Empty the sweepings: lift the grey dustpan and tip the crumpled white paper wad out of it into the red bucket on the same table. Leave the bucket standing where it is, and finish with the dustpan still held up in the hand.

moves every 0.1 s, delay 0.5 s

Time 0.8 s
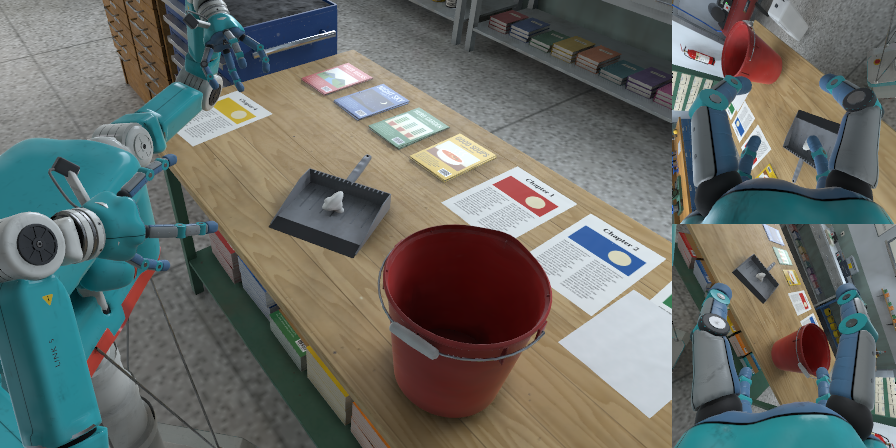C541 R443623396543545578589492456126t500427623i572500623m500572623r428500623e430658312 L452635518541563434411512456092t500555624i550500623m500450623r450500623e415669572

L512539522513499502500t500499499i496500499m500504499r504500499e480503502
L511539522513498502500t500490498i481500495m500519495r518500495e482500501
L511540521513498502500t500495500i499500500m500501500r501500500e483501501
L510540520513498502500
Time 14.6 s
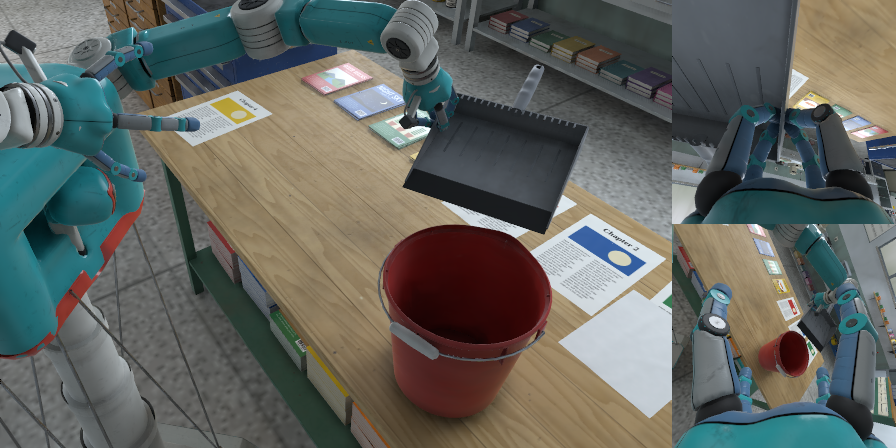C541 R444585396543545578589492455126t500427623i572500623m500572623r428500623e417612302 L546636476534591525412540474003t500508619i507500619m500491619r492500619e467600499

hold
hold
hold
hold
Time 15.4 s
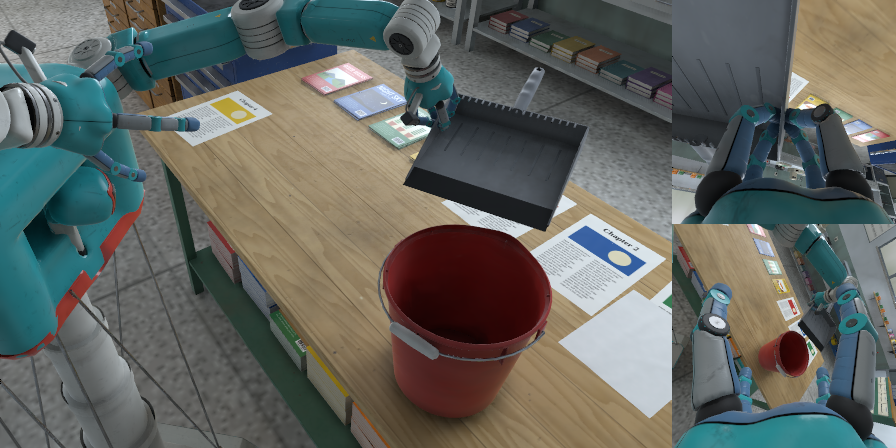C541 R443585396543545578589492455126t500427623i572500623m500572623r428500623e417612302 L547636477534591523412539473003t500508619i507500619m500491619r492500619e467601499

hold
hold
hold
hold
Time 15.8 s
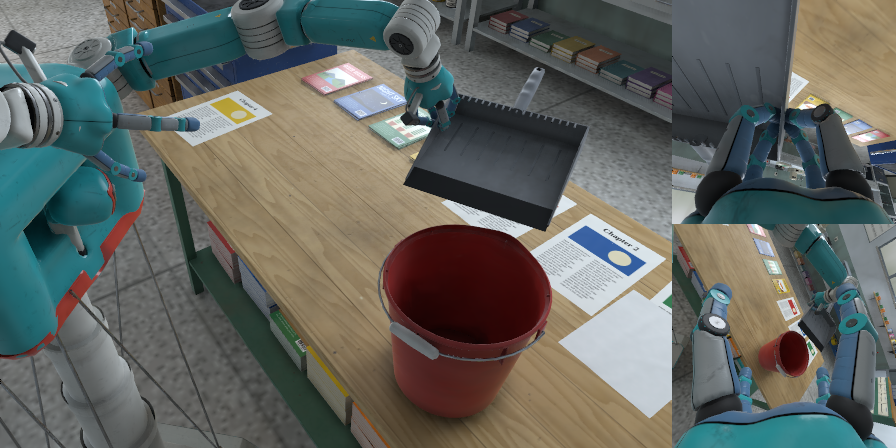C541 R444585396543545578589492455126t500427623i572500623m500572623r428500623e417612302 L547636477534591524412539473003t500508619i507500619m500491619r492500619e467601499

hold
hold
hold
hold
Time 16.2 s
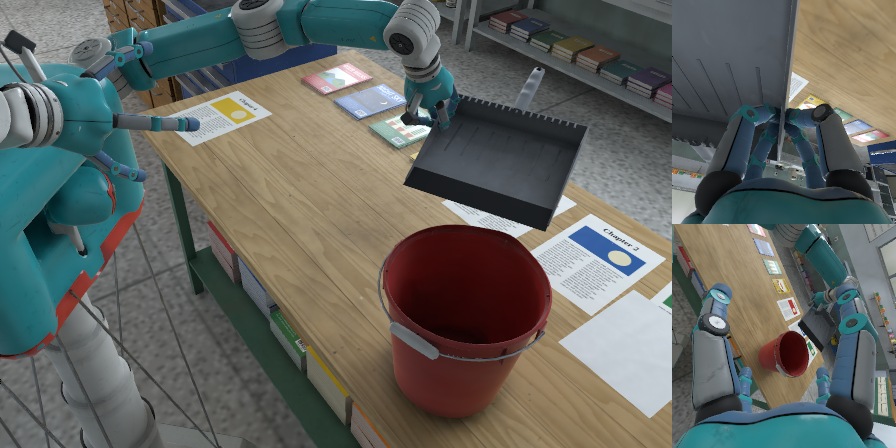C541 R444585396543545578589492455126t500427623i572500623m500572623r428500623e417612302 L547636477534591524412539473003t500508619i507500619m500491619r492500619e467601499

done
